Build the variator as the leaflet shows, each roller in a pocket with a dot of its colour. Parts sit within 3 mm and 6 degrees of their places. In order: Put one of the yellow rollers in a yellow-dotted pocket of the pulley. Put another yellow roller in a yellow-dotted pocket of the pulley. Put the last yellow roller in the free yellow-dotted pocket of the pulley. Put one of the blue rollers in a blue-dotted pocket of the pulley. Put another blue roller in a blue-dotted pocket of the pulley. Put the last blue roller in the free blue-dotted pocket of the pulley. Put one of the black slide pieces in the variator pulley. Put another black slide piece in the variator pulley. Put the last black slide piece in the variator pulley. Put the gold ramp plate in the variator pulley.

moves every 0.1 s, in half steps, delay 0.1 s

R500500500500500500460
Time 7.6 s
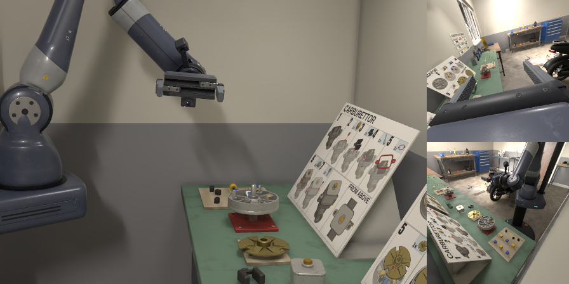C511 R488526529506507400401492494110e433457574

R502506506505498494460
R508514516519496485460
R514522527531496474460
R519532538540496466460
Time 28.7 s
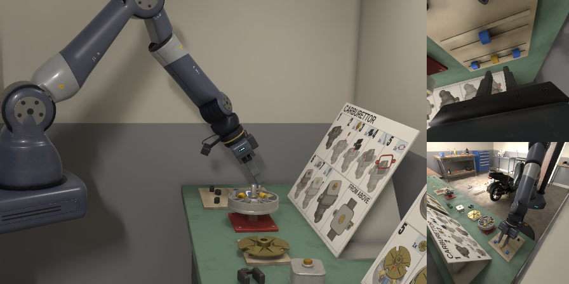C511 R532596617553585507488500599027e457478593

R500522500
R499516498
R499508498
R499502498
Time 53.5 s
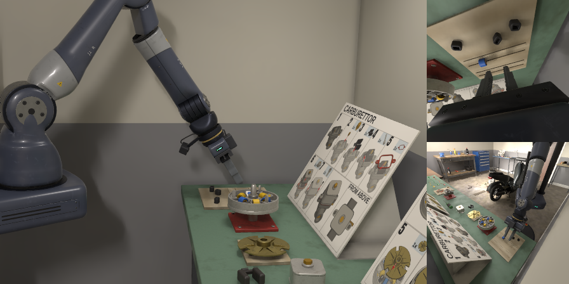C511 R518594615552585506488500599027e449471592

R503504469500504500500
R504512463500506500500
R504518466
R501524477500502500500
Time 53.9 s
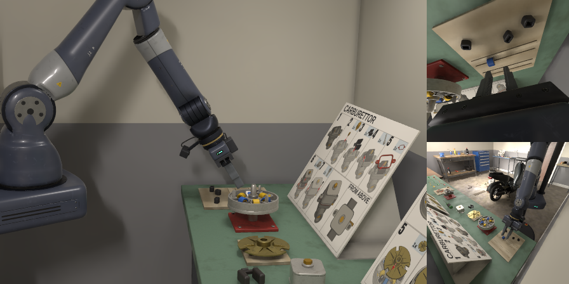C511 R518597609552586505491500600027e451472589

R499522491
R497518499
R500508500
hold
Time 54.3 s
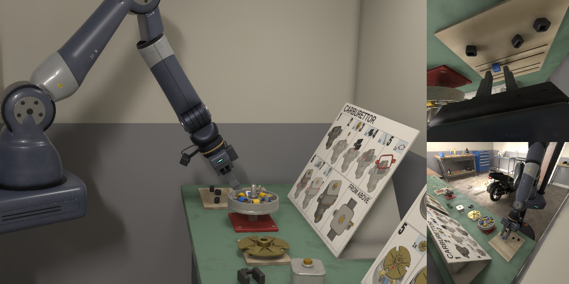C511 R518601608552586505491500600027e454475590

R499500498
R499500498500500500481
hold
hold
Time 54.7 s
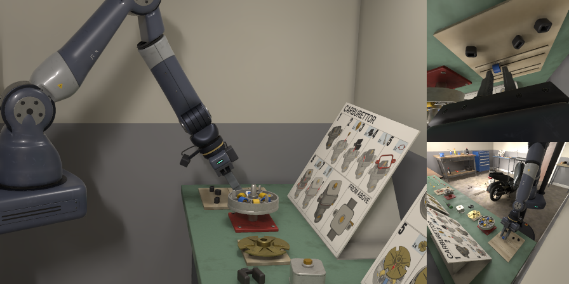C511 R518601608551586504491500600015e454475590

hold
hold
R499498498500500500494
hold
hold
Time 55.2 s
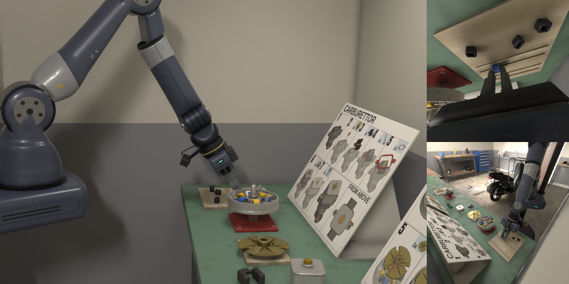C511 R518601608551586504492500600014e454475590

hold
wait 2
R498480501500498500500
R498462501500494500500
R497454499499488503500
